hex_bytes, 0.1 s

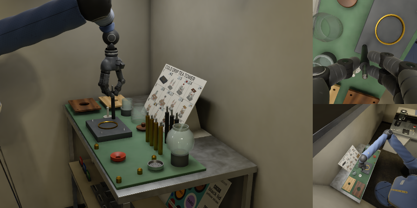R -206 469 1635, 0 100 -1, -74 0 -68, 12, tips 0 -20 177, 15 14 178, -15 15 178. Base. Camera 643, 0 31 95, 100 -1 0

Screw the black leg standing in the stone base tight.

800800800800800800F488008008008007E98008007E87FB800800800
